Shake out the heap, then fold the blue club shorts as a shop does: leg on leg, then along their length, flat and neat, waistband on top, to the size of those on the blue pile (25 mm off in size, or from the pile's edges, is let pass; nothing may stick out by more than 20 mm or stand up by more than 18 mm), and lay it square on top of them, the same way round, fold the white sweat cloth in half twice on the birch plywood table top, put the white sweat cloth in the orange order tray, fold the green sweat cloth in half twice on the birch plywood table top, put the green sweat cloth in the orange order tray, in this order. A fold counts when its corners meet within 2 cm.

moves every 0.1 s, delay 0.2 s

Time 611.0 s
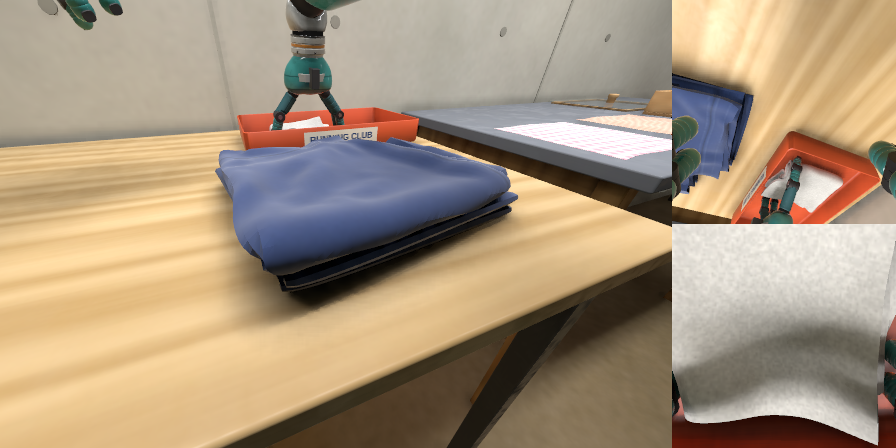C532 R485531387495599512594501535122t500431646i512570647m488570646e531468318 L434485334522595522430499572110t500564646i512438647m488437647e387447257 E480532

hold
R501502500500501501500
hold
hold
R500501500
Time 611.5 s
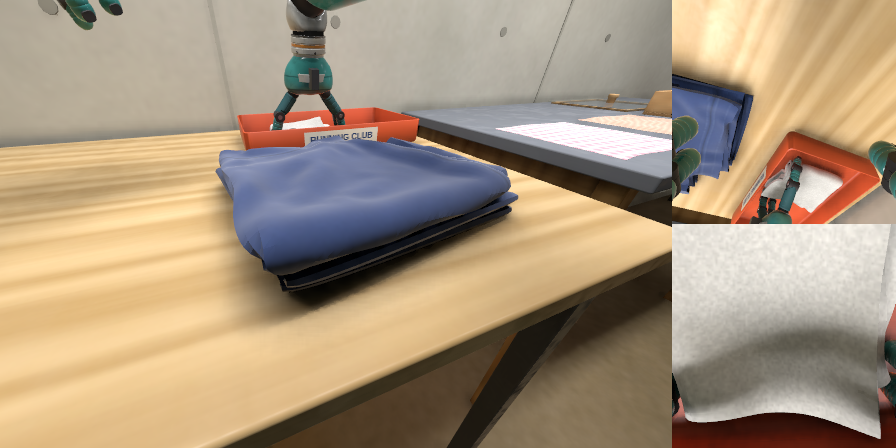C532 R486531387495599513595501533122t500431646i512570647m488570646e532468319 L434485334522595522430499572110t500564646i512438647m488437647e387447257 E480532

Rt500495498i500504498m500503499
R500500500t500486494i500513494m500512495
Rt500481491i500517491m500518491
Rt500485492i500514492m500515492
Rm500509495
Ri500504498
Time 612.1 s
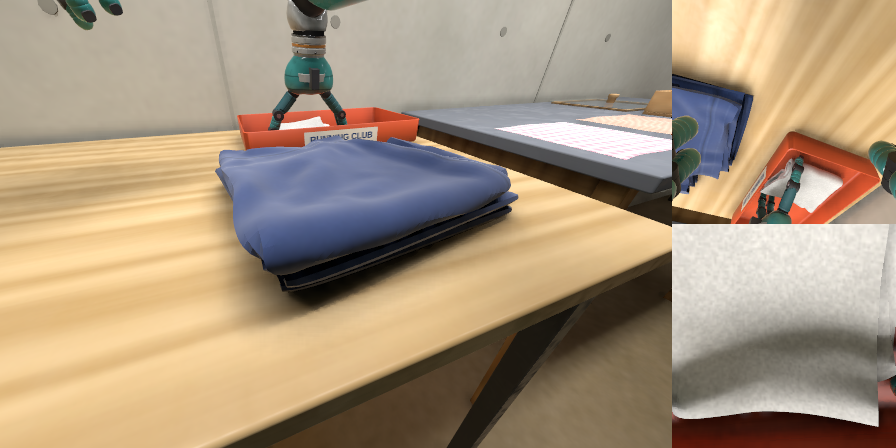C532 R486531387494599513595501532126t500415639i512583640m488583641e533468319 L434485334522595522430499572110t500564646i512438647m488437647e387446257 E480532

hold
R500498500
R500488503503501500500
R500477506507501501500
R504473508510500502500
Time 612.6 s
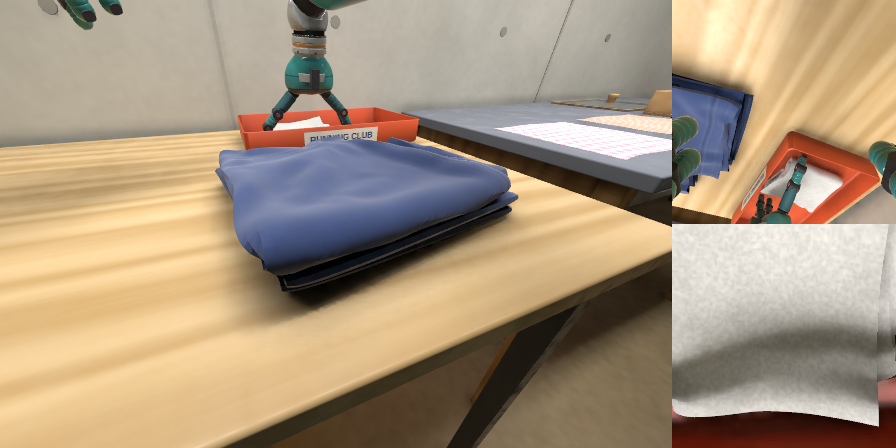C532 R486530387494599513595501532126t500410636i512589637m488588637e534467319 L434485334522595522430499572110t500564646i512438647m488437647e387446257 E480532

R508474508511500503500
R514477509511500504500
R517480510510500504500
R512488506506500503500
hold
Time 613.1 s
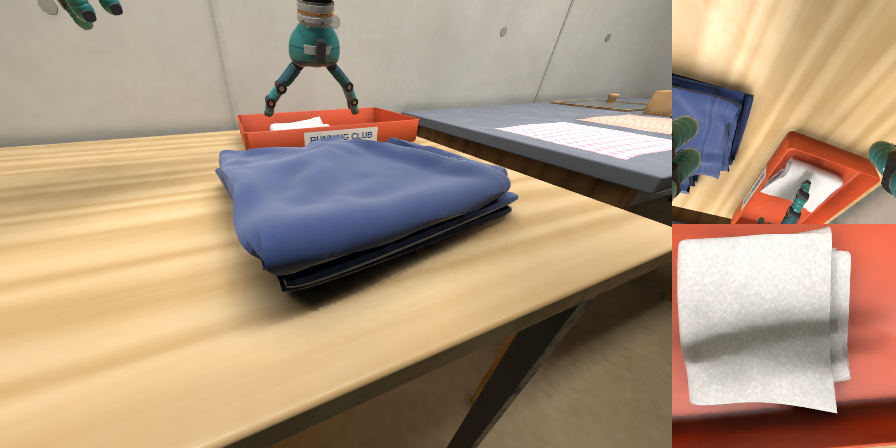C532 R490516392490594532595500531126t500410636i512589637m488588637e552462323 L434485334522595522430500572110t500564646i512438647m488437647e387447257 E480532

hold
hold
hold
Rt500502502i500498501m500498501
Rt500507505i500493504m500494504
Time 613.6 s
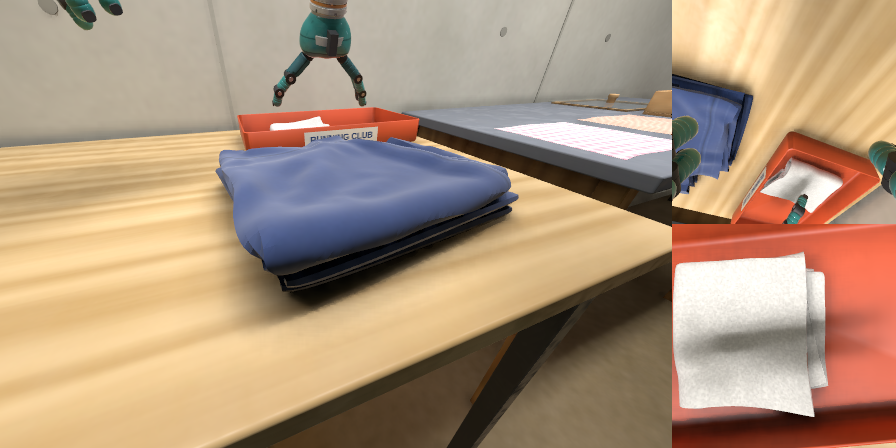C532 R492514393488593535595500531126t500410636i512589637m488589637e554462323 L434485334522595522430499572110t500564646i512438647m488437647e387446257 E480532

Rt500511508i500488508m500489508
Rt500512508i500487508m500488508
Rm500490506
hold
Rt500502501
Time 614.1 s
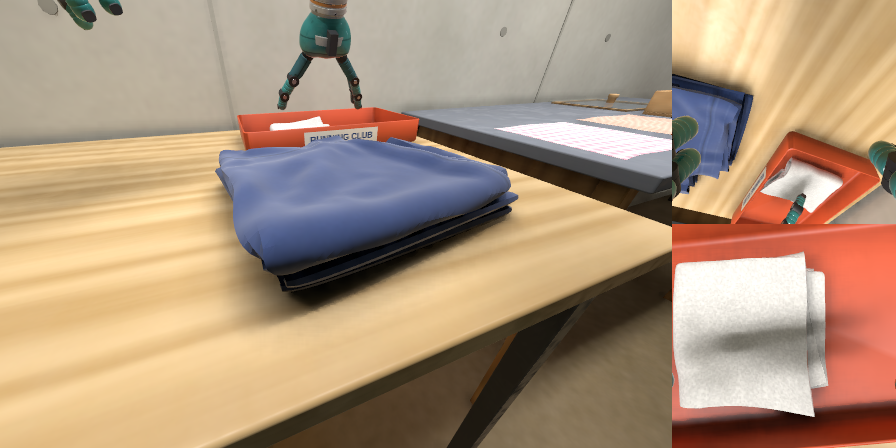C532 R492514393488593535595500531126t500423645i512575646m488576646e554462323 L434485334522595522430499572110t500564646i512438647m488437647e387446257 E480532

hold
R501501501t500505500i500495501m500495500
R506506502498501499500t500512500i500487501m500488500
R511513502497502498500
R514516503496502497500t500509499i500490499m500490499
R515516503496502497500t500507499i500490499m500489499
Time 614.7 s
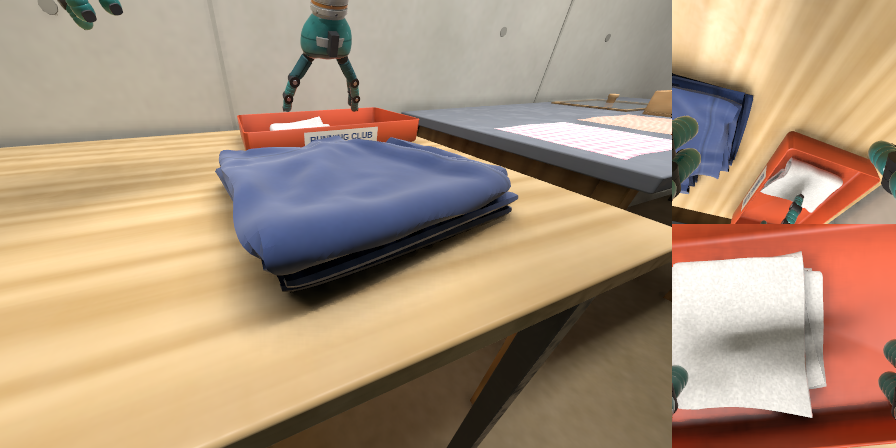C532 R493516394489594534595500530115t500433646i512565647m488565647e554463323 L434485334522595522430499572110t500564646i512438647m488437647e387446257 E480532

R515515503496502497500t500506500i500490500m500489500
R514515503497502498500t500506500i500490500m500495500
R508509502498501499500t500507500i500495500m500494500
Rt500508500i500496500
Rt500500501i500497500m500495500
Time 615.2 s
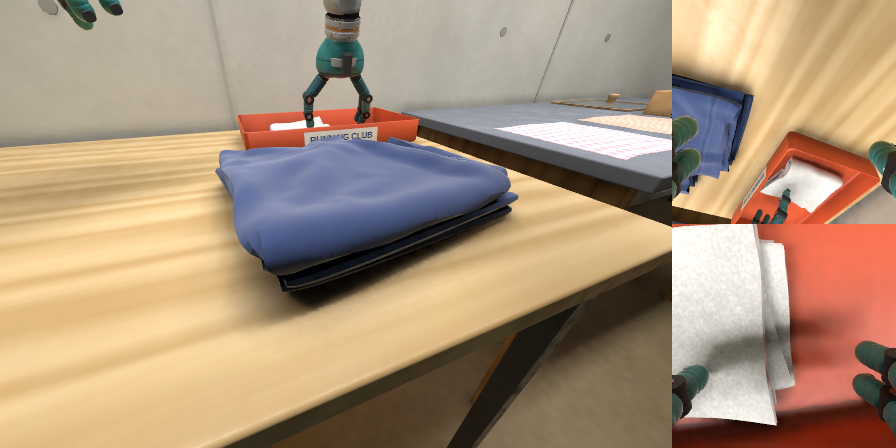C532 R501525395495596528596498527091t500444646i512550647m488552647e553466322 L434485334522595522430499572110t500564646i512438647m488437647e387447257 E480532

Rt500511501i500487500m500487500
Rt500502500i500499500m500499500
R500501500t500506499i500497500m500497500
R500502500t500498499i500506500m500506500
R500503500m500504500
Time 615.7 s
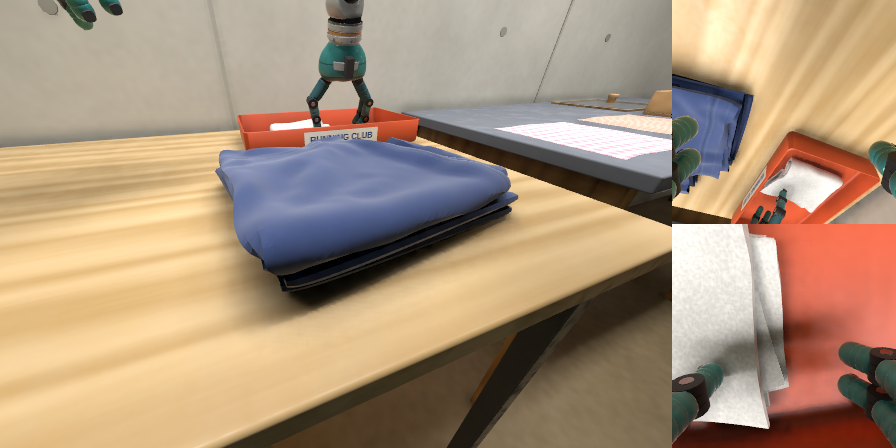C532 R501525395495596527596497527074t500453646i512544647m488544647e553466322 L434485334522595522430499572110t500564646i512438647m488437647e387446257 E480532

R500503500
R500504500
R500504500
R500503500
R500503500
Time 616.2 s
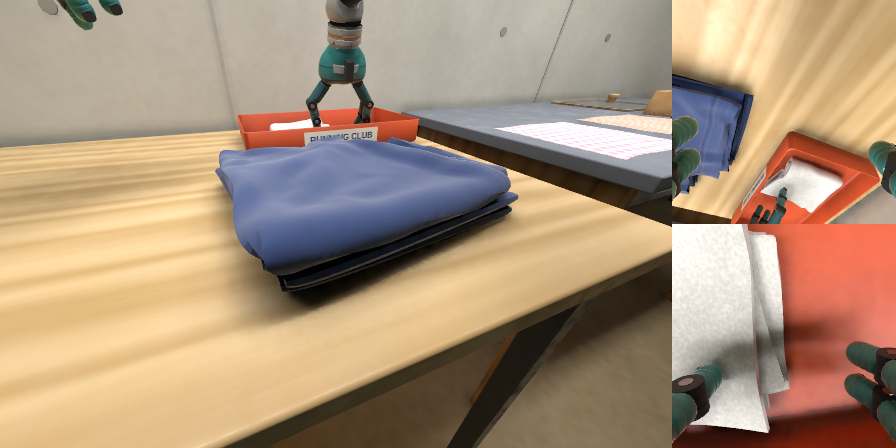C532 R501526395495596527596497527079t500451646i512548647m488548647e553467322 L434485334522595522430499572110t500564646i512438647m488437647e387447257 E480532

R500503500
R500504500
R500504499
R500504499t500499500
R500500500
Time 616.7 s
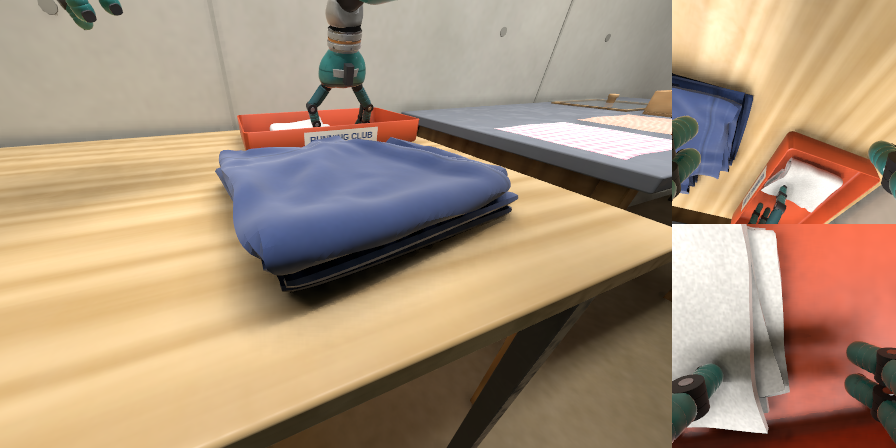C532 R501528395495596527596498527079t500452645i512548647m488548647e553468322 L434485334522595522430499572110t500564646i512438647m488437647e387446257 E480532

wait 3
Rt500499500
hold
hold
R500500502
R500501503
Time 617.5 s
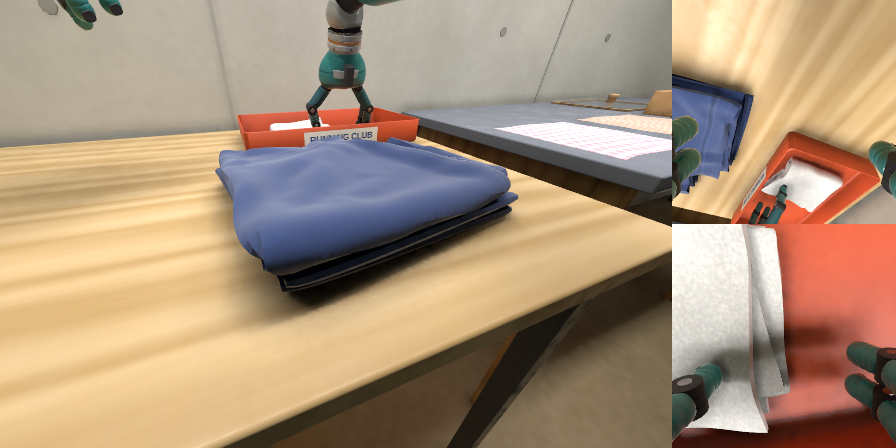C532 R501528395495596527596498527080t500451645i512548647m488548647e553468322 L434485334522595522430499572110t500564646i512438647m488437647e387447257 E480532

R500501504t500499500
R501501504
R501500504
R500501504
R500501505
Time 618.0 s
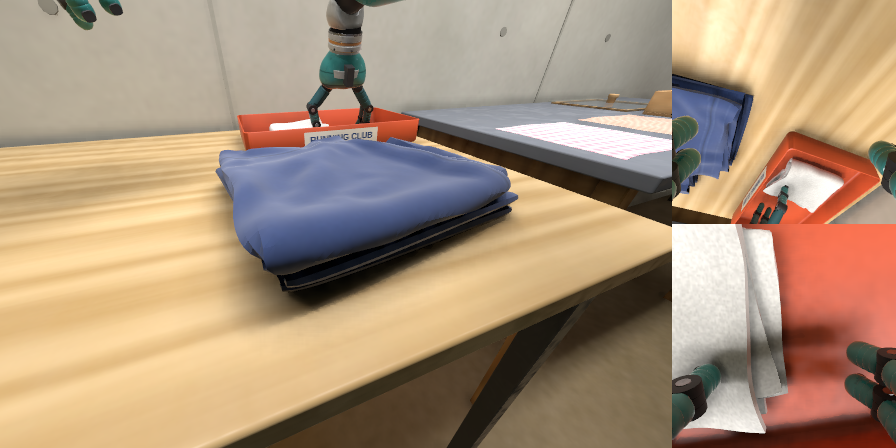C532 R501528397494596527596498527081t500450645i512548647m488548647e551468322 L434485334522595522430499572110t500564646i512438647m488437647e387447257 E480532

R501501505t500501500
R501501504
R501501504
R501501504
R501501504t500502501
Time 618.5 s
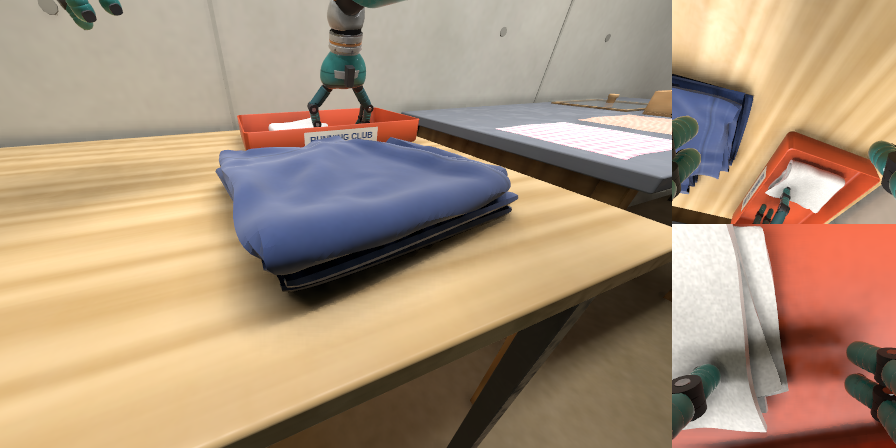C532 R502528399494596527596498527081t500450645i512548647m488548647e548468322 L434485334522595522430499572110t500564646i512438647m488437647e387446257 E480532

hold
hold
hold
R500501502500500499500
R499501503
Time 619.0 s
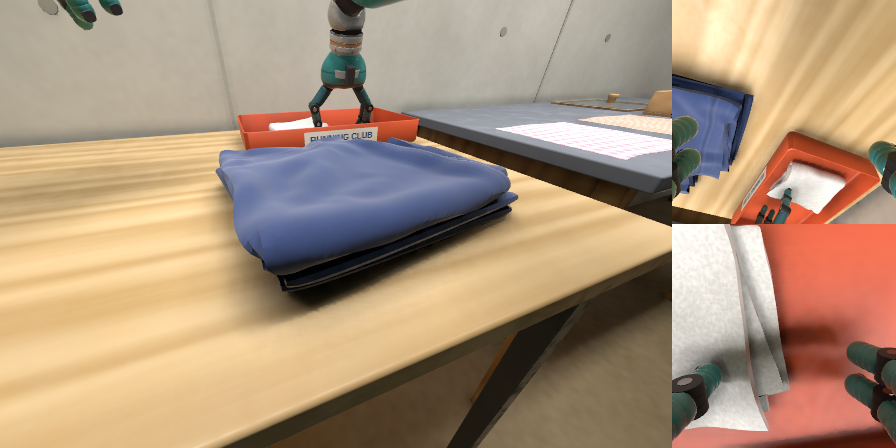C532 R502528400494596527596498527080t500451646i512548647m488548647e547468322 L434485334522595522430499572110t500564646i512438647m488437647e387447257 E480532

R499501503
R499501503t500501500
Rt500501499
hold
hold
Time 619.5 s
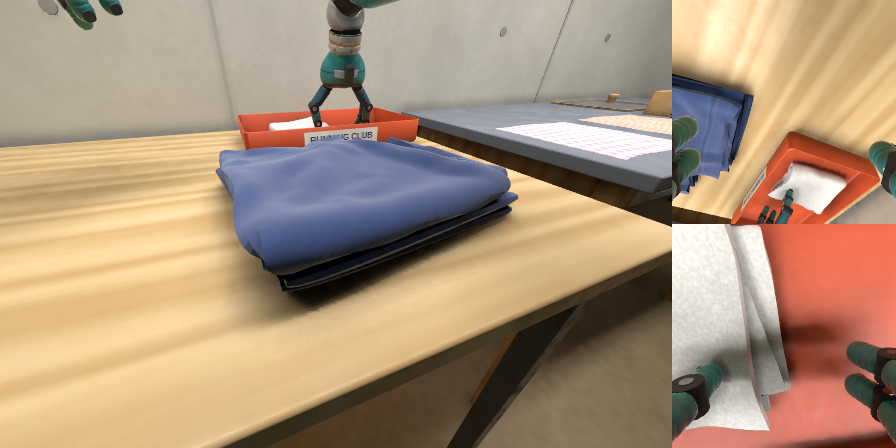C532 R501528401495596527596497528079t500452645i512548647m488548647e543467321 L434485334522595522430499572110t500564646i512438647m488437647e387447257 E480532

R500497501
R499493501500500500500
R499490501t500500501
R499490501
R499493500t500499500
R499498500500500501500
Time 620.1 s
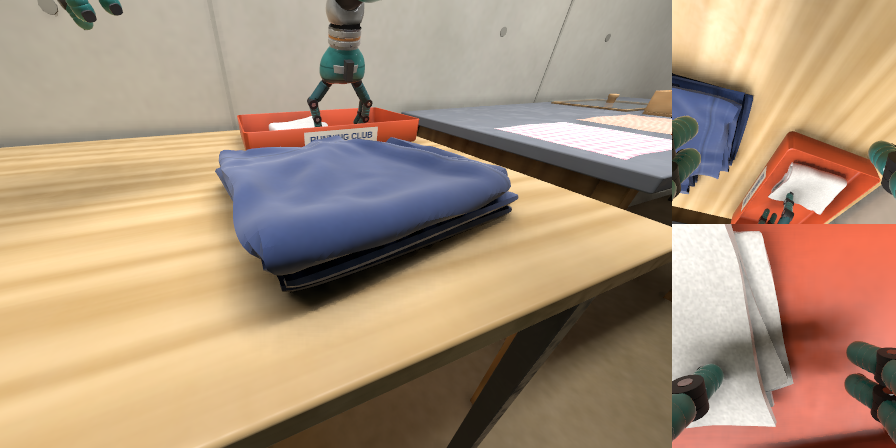C532 R501525401495596527596497528079t500452646i512548647m488548647e543465321 L434485334522595522430499572110t500564646i512438647m488437647e387446257 E480532

R500500500
hold
hold
R501500499500496499500t500504500i500496500m500496500
R501500497499492497500t500512500i500489500m500488500
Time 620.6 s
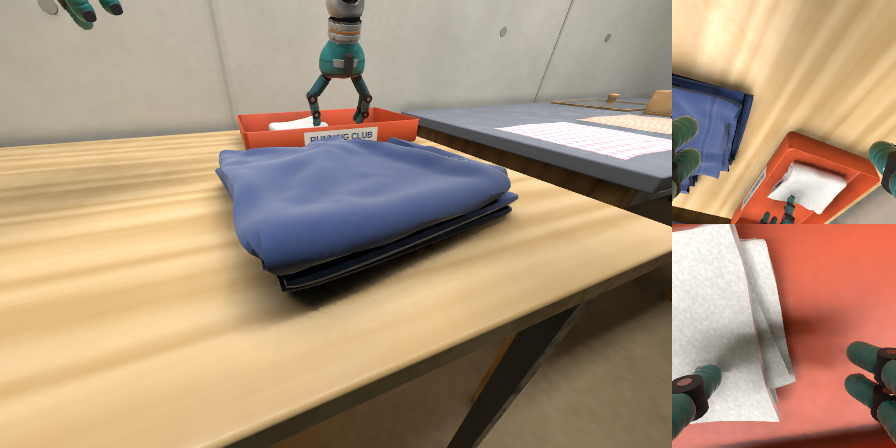C532 R501523401494596527596498528080t500451645i512548647m488548647e543465322 L434485334522595522430499572110t500564646i512438647m488437647e387446257 E480532

R502500494498488496500i500488500m500488500
R501499493498484495500t500510500i500488500m500488500
R502499494498482495500t500511500i500488500m500488500
R501500494498482495500t500511500i500488500m500488500
R501501495497482496500t500512500i500487500m500488500
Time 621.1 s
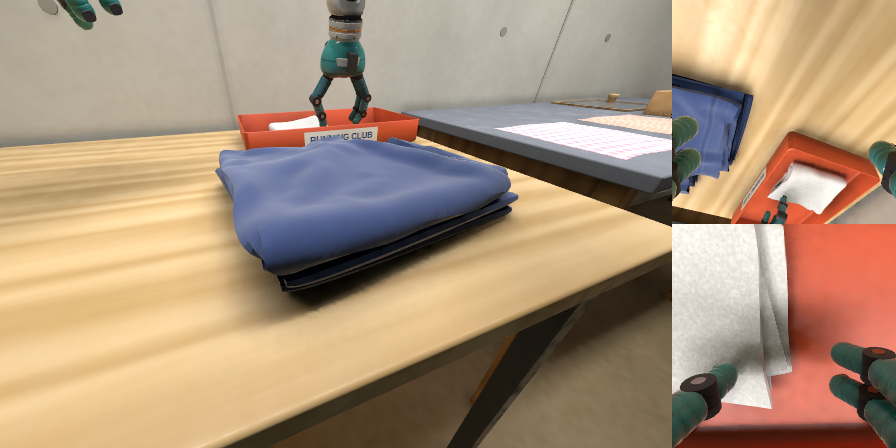C532 R502523399495597523586493550051t500465645i512533647m488533647e544465322 L434485334522595522430499572110t500564646i512438647m488437647e387446257 E480532

R500501496497482496500t500512500i500489500m500489500
R499502497497482496500t500508498i500494498m500494498
R500503497497482497500t500502500i500497500m500497500
R499503497497485497500t500506499i500495499m500495499
R500502499498490498500t500515495i500488497m500489497
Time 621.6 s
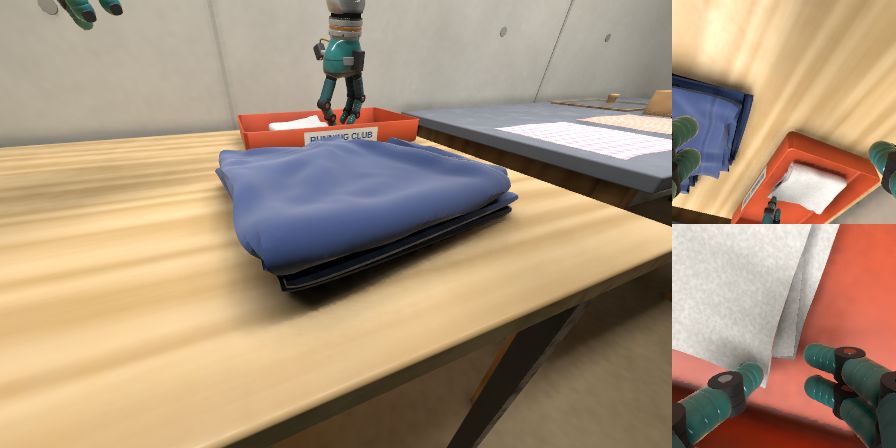C532 R502524396495599516564491577022t500480645i512519646m488519646e540464321 L434485334522595522430499572110t500564646i512438647m488437647e387446257 E480532

R499501499499495499500t500502500i500498500m500498500
Rt500496502i500503501m500503501
Rt500492503
hold
R500501500
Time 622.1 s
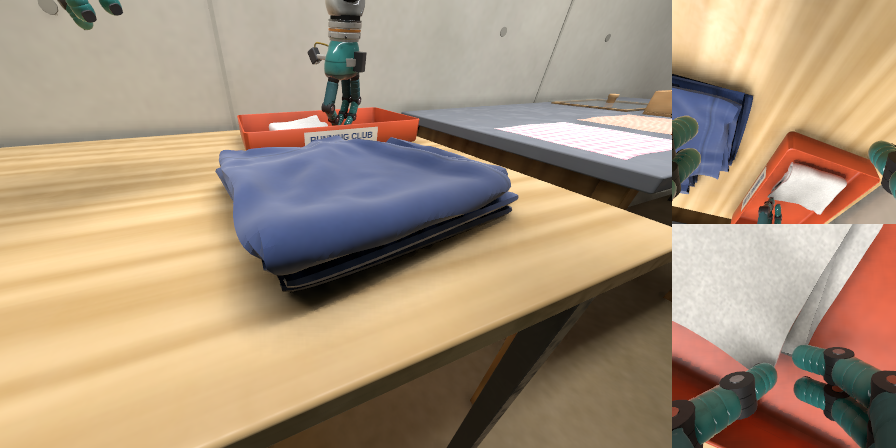C532 R502525396496599514556491583017t500483645i512517646m488517646e537464320 L434485334522595522430499572110t500564646i512438647m488437647e387446257 E480532

R500505500499500503500
R500510501497500506500
R500510501496500507500e469501490
R499505499e474499492
Re491499496
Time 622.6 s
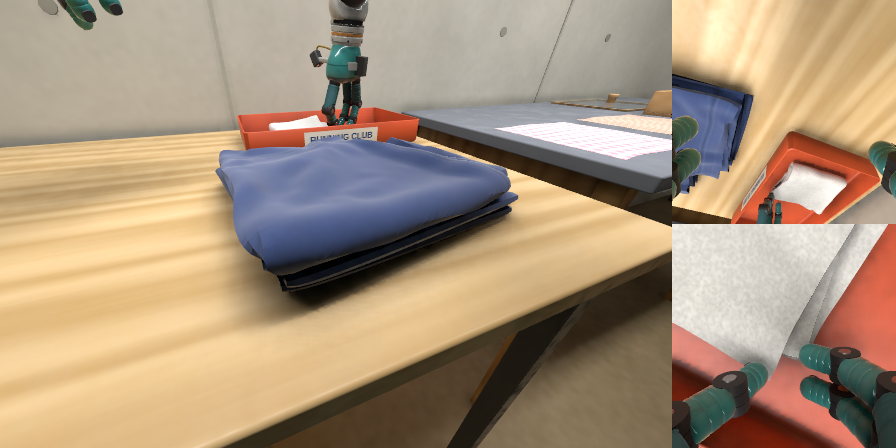C532 R502528396490599511556496583020t500481645i512518646m488518646e531465319 L434485334522595522430499572110t500564646i512438647m488437647e387447257 E480532

hold
hold
hold
hold
R500501500
